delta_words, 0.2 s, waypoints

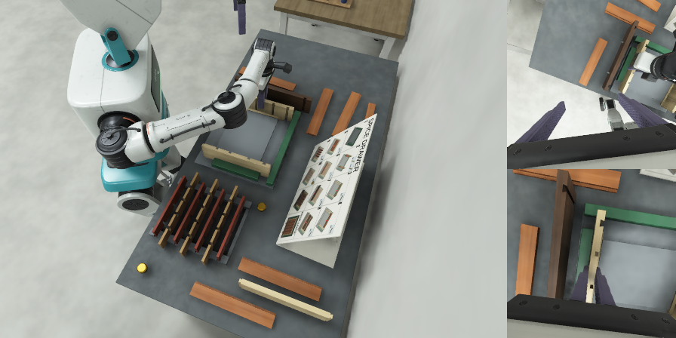R 36 959 863, 0 100 0, -35 0 -94, 14. L -50 727 1061, 0 100 0, 16 0 -99, 128. Base. Camera 1021, 0 86 51, 100 0 0

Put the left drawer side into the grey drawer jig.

R tipaway 0 open 17 B500500500
